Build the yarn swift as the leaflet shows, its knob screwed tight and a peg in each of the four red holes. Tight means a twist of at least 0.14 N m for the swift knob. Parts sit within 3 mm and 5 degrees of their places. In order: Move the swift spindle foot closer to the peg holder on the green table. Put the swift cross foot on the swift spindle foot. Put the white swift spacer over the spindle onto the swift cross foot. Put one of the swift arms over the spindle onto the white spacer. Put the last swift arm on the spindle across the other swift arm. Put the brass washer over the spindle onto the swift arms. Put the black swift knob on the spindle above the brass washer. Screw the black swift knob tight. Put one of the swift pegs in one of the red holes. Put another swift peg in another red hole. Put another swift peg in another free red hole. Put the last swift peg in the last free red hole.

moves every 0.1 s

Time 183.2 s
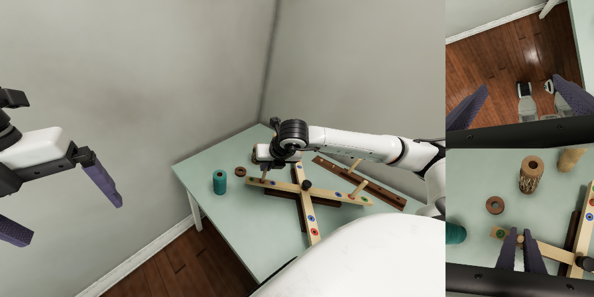C539 R542610355500590544600501498013e613553303 L431571284501600500587499550128e385508224 E470539

R500490500
hold
R500499500
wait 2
R500501501
R500503502
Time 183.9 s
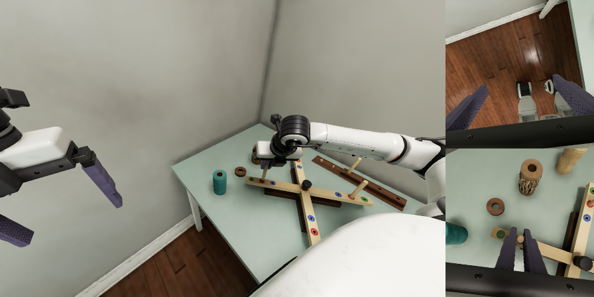C539 R542608355500590544600501497013e613552304 L431571284501600500587499550128e385508224 E470539

R500504501
R500503500
R500502500
hold
hold
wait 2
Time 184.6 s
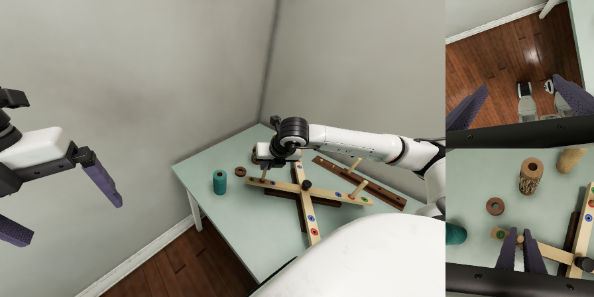C539 R542610355500590544600501498013e613553304 L431571284501600500587499550128e385508224 E470539

R499501500
R499502500
R500504500
R500507500
R500508501
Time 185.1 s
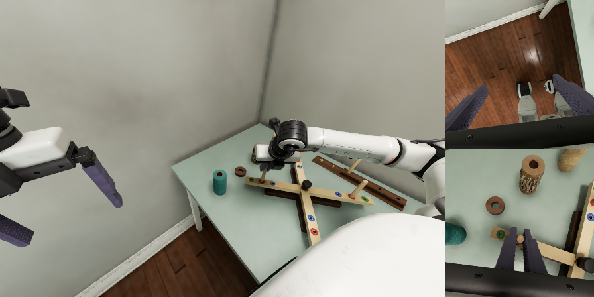C539 R541612355500590544600501498013e613554304 L431571284501600500587499550128e385508224 E470539

R500509501
R500509500
R499505497
R499500496
R499499497
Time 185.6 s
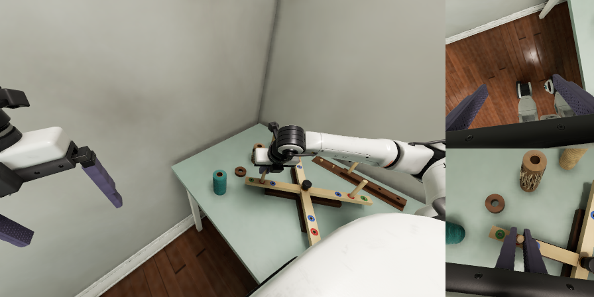C539 R541615354500590544600501497013e613554303 L431571284501600500587499550128e385508224 E470539

hold
R500500501
R500501502
R500500502
R500500501
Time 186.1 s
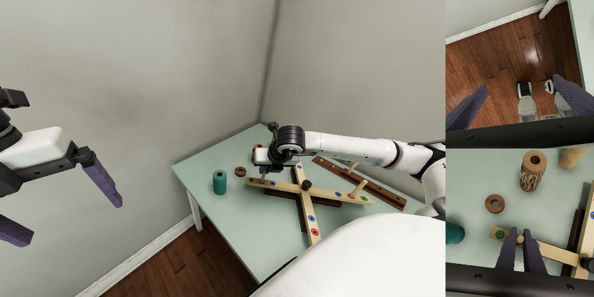C539 R541615355500590544600501498013e613555303 L431571284501600500587499550128e385508224 E470539

hold
hold
R500500500500500500531
hold
hold
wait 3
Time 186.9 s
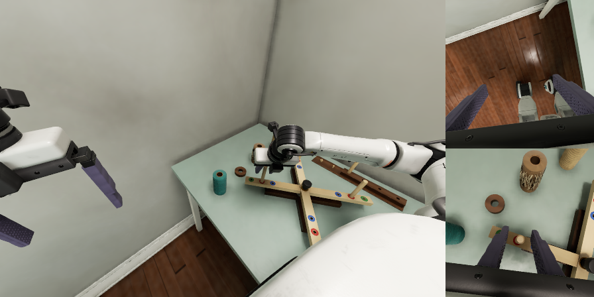C539 R541615355500590544600501498044e613555303 L431571284501600500587499550128e385508224 E470539

R500491500
R500475499
R507462502500502500500
R519457507501506500500
R535466511501512500500
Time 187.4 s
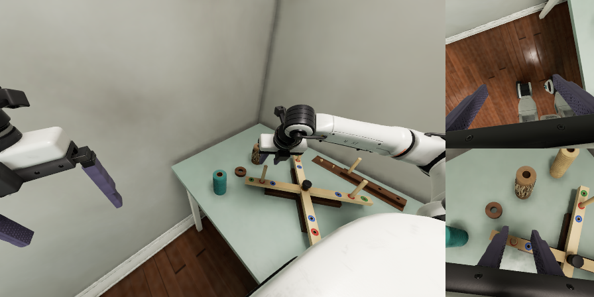C539 R545600356502590545600501493044e615548303 L431571284501600500587499550128e385508224 E470539

R552483515502519499500
R561496517503524499500
R564499516503526499500
R564499515503526499500
R564500515503525498500e504482487
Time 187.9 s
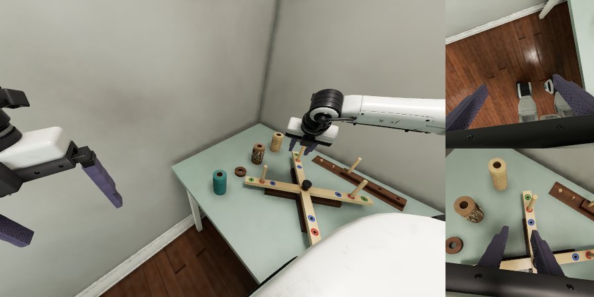C539 R578595365523587543587501451044e622527291 L431571284501600500587499550128e385508224 E470539

R564502514503525497500
R564502513503526497500
R563502510502526497500
R564501508502525497500
R565503507502525497500
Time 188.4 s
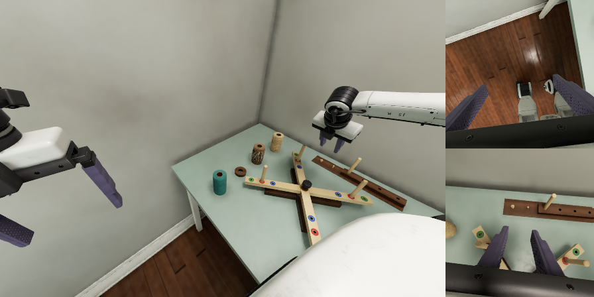C539 R614596371545584530554501416044e622524289 L431571284501600500587499550128e385508224 E470539

R565506507501525496500
R564509505501525496500
R562512503501525496500
R558515500501524496500
R551521498500523496500
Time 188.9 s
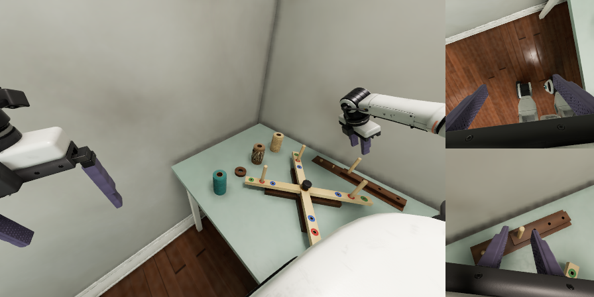C539 R649602373559581505508501400044e620536296 L431571284501600500587499550128e385508224 E470539

R535523497500517497500
R514524498500508498500
R502516500
R498508500500500499500
hold
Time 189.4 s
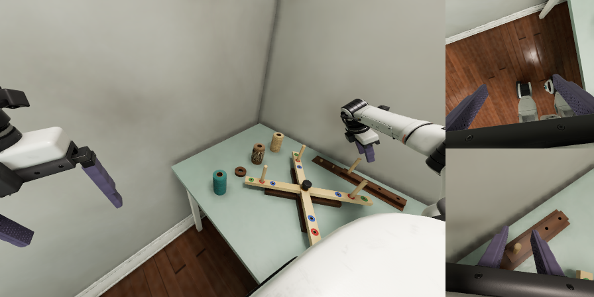C539 R659611372561579495491500400044e616548301 L431571284501600500587499550128e385508224 E470539

hold
hold
R499509500
R498518499
R498522499
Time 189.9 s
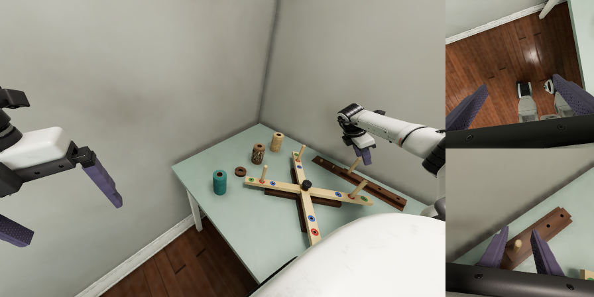C539 R658616372561579495491500400044e615549301 L431571284501600500587499550128e385508224 E470539

R498521499
R499519499
R500515500
R500508500
hold
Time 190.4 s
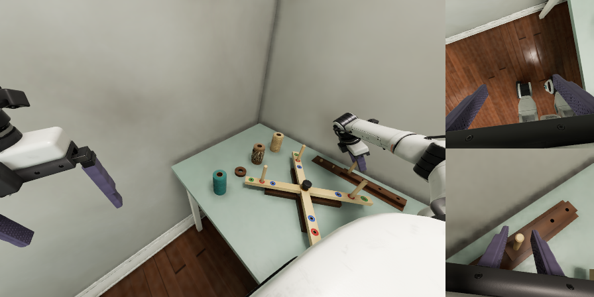C539 R658624371561579495491500400044e614553302 L431571284501600500587499550128e385508224 E470539

hold
R500499500500500500460
R500500500500500500460
R500500500500500500460
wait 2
R500500500500500500477
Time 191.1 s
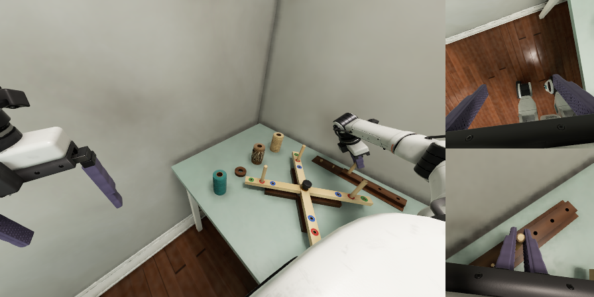C539 R658624371561579495491501400013e614553302 L431571284501600500587499550128e385508224 E470539

hold
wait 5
R500487500
R498474498
R486470489
R472473478
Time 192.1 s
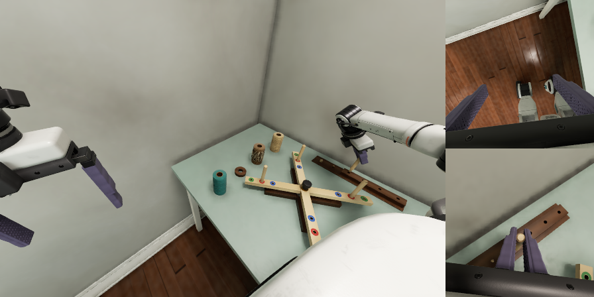C539 R653613368562579496492501400013e617546299 L431571284501600500587499550128e385508224 E470539

R463472469
R458473463499502501500e508456482
R455478459499507501500
R454484457499513501500
R453492456499520501500
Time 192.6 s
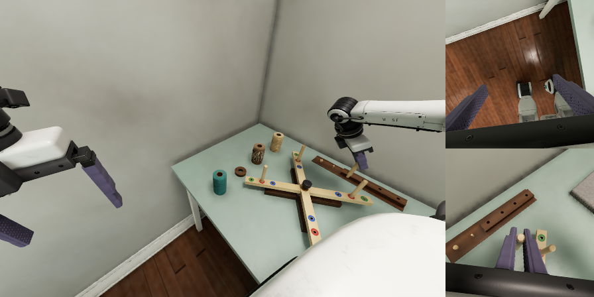C539 R629601347561579488479501402013e621526292 L431571284501600500587499550128e385508225 E470539

R452498454499525501500
R452501452499527501500
R451501452499527500500
R450503453499527500500
R449505454499527501500
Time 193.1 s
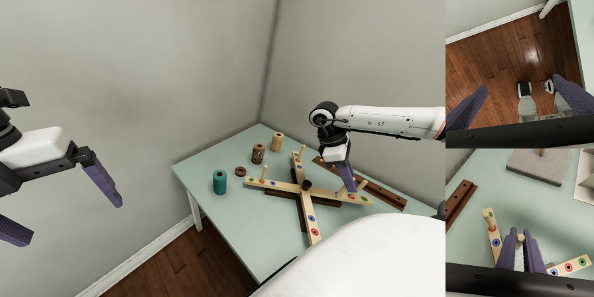C539 R603602321548579461435501424013e621531294 L431571284501600500587499550128e385508224 E470539

R447503455500527501500
R446499456500526501500
R450498458499520501500
R458500462499513501500
R473507474499507501500
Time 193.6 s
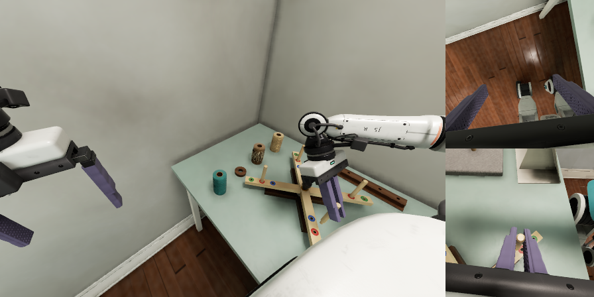C539 R578602298531579447413502450013e620535296 L431571284501600500587499550128e385508224 E470539

R487513487
R495514495
R498511499
R500508500
R501506500
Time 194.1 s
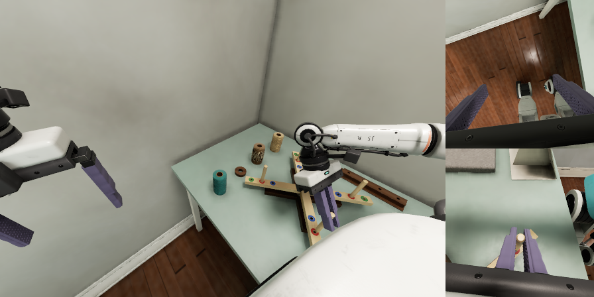C539 R576608296530579446412500452013e619538297 L431571284501600500587499550128e385508224 E470539

hold
hold
hold
R500501502
R500502504
R499502503
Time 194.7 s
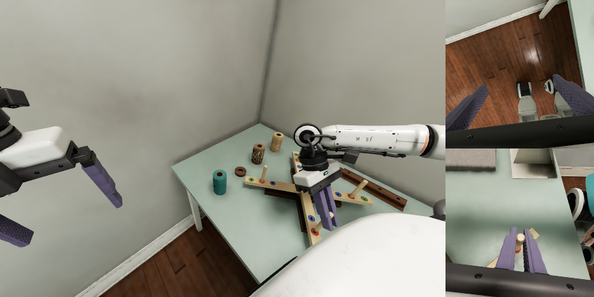C539 R576609297530579446412500452013e619539297 L431571284501600500587499550128e385508224 E470539

hold
hold
hold
R501502500
R501503500
R500503500
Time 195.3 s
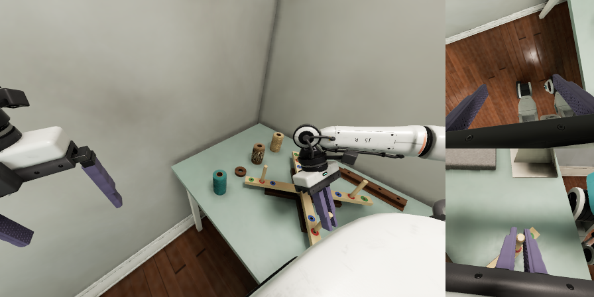C539 R576610297530579446412500452013e619540297 L431571284501600500587499550128e385508224 E470539

R499504500
R499506500
R500507500
R500507500
R500507499
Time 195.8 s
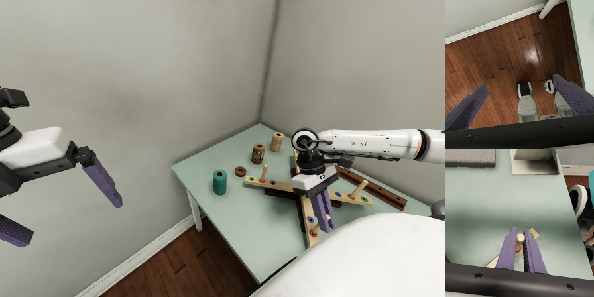C539 R576613297530579446412500452013e619541298 L431571284501600500587499550128e385508224 E470539

hold
hold
hold
R500498499
R500494499
R500492499
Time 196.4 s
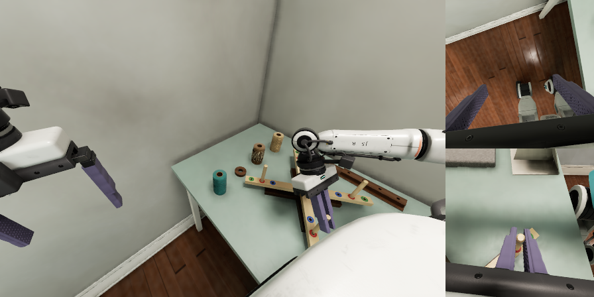C539 R576613297530579446412500452013e619541298 L431571284501600500587499550128e385508224 E470539

R499491500
R500491501
R501491500
hold
hold
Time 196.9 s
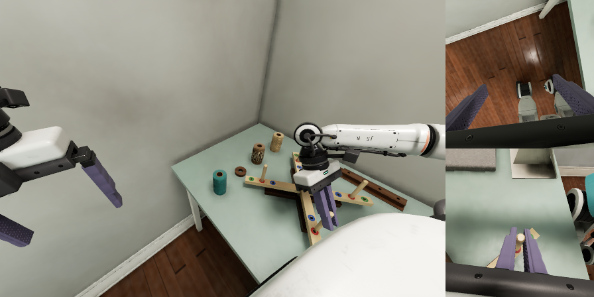C539 R576608297530579446412500452013e619539297 L431571284501600500587499550128e385508224 E470539

hold
hold
hold
hold
hold
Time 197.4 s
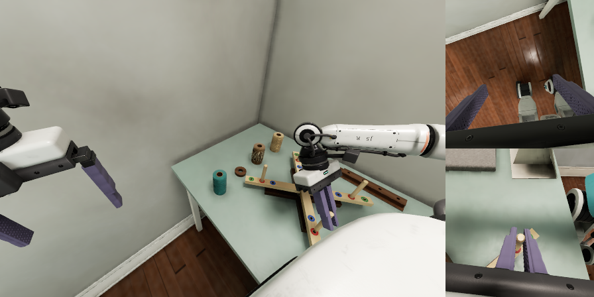C539 R576608297530579446412500452013e619539297 L431571284501600500587499550128e385508224 E470539

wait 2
R499501499
R500502499
R501502500
R500501500
hold
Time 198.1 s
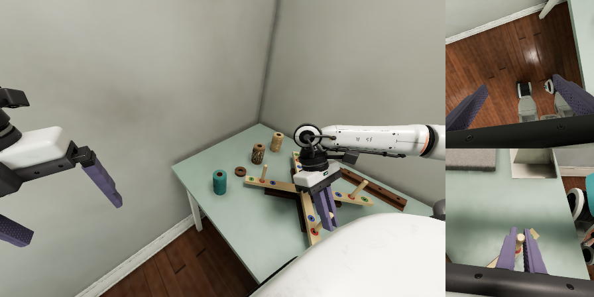C539 R576609297530579446412500452013e619539297 L431571284501600500587499550128e385508224 E470539

hold
hold
R500501501
R500503502
R500504501
R500505500
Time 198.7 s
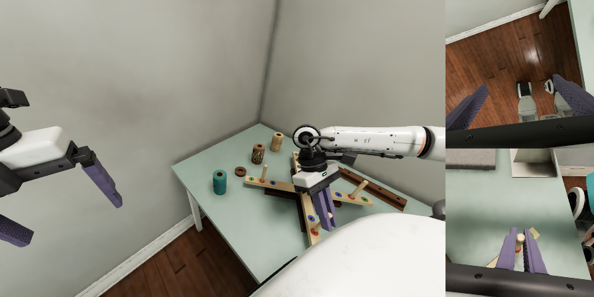C539 R576610297530579446412500452013e619540297 L431571284501600500587499550128e385508224 E470539

R499506499
R499507499
R500508500
R501508500
hold
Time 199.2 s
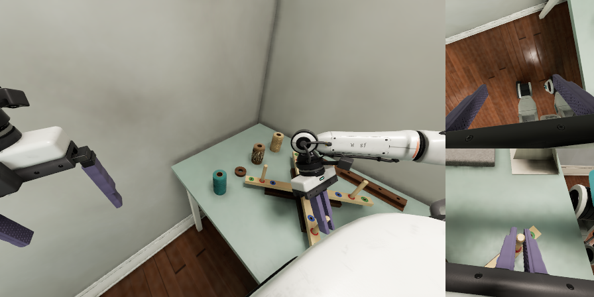C539 R576614297530579446412500452013e619542298 L431571284501600500587499550128e385508224 E470539

R500501500
hold
hold
hold
R500496500
R500492500
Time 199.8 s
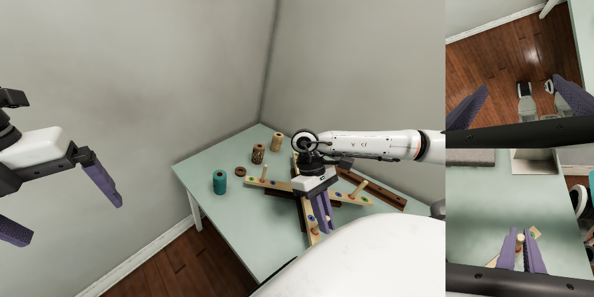C539 R576613297530579446412500452013e619541298 L431571284501600500587499550128e385508224 E470539

R500491500
R500491500
R500491500
R499491500
hold
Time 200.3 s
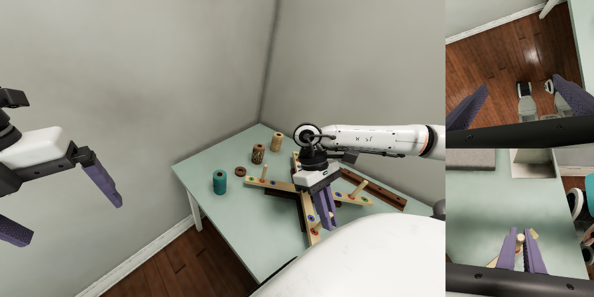C539 R575608297530579446412500452013e619539297 L431571284501600500587499550128e385508224 E470539

hold
R500500499
hold
hold
R501501501
R502502501
